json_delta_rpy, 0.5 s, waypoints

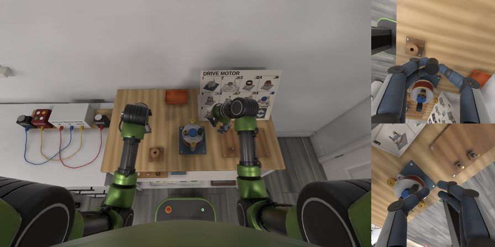R 477 -150 1054, 0 -1 -100, -59 -81 1, 15, tips 0 -16 145, 12 16 146, -12 16 146. L 480 185 1049, 0 0 -100, 98 18 0, 16, tips 0 17 144, 12 -16 146, -12 -16 146. Base. Head 0 62. Camera 97 0 1803, 47 0 -88, 0 -100 0

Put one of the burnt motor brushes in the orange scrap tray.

{"right": {"position": {"x": 5.4, "y": 142.2, "z": -21.6}, "rotation": {"roll": 0.1, "pitch": -0.2, "yaw": 16.2}, "grip": 0.14, "thumb": {"thumb_x": 0.0, "thumb_y": -2.2, "thumb_z": 1.3}, "index": {"index_x": 0.0, "index_y": 0.3, "index_z": 1.1}, "middle": {"middle_x": 0.0, "middle_y": 0.3, "middle_z": 1.1}}, "left": {"position": {"x": 0.0, "y": 0.1, "z": 0.0}, "grip": 0.01, "thumb": {"thumb_x": 0.0, "thumb_y": -27.2, "thumb_z": -13.2}, "index": {"index_x": 0.0, "index_y": 25.7, "index_z": -12.8}, "middle": {"middle_x": 0.0, "middle_y": 24.9, "middle_z": -11.9}}, "base": {"forward": 0.0, "left": 0.1, "turn_left": 0.0}}
